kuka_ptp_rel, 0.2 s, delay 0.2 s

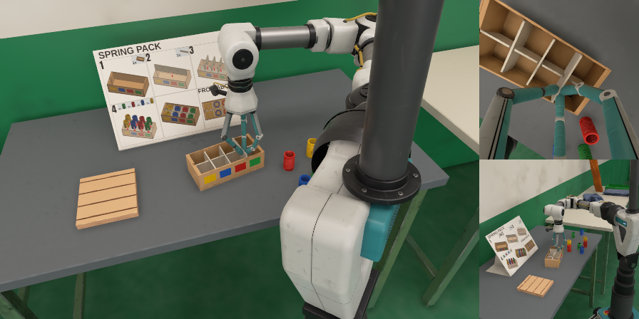R joints 83 77 -74 123 -91 96 -13, 388 -298 66, 0 -1 -100, -51 -86 1, 0, tips 0 -6 199, 4 4 199, -4 4 199. Torso joints 280. Base. Camera -19 341 713, 41 -62 -67, -85 -52 -3

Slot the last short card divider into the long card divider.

GRIP(11.3)
SET_thumb({thumb_x 0.0, thumb_y -10.1, thumb_z 4.1})
SET_index({index_x 11.0, index_y 7.8, index_z 7.0})
SET_middle({middle_x -11.7, middle_y 7.1, middle_z 7.2})
